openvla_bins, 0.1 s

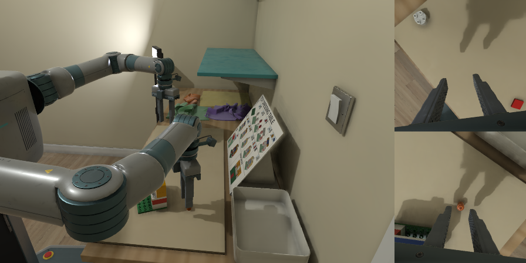R -34 222 800, -2 90 43, 32 42 -85, 36. L -149 -53 1186, -1 90 43, 85 24 -47, 52. Base. Camera 1384, 2 -90 -44

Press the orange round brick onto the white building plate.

128 128 128 128 128 128 71 130 124 150 128 119 124 104 128 128 128
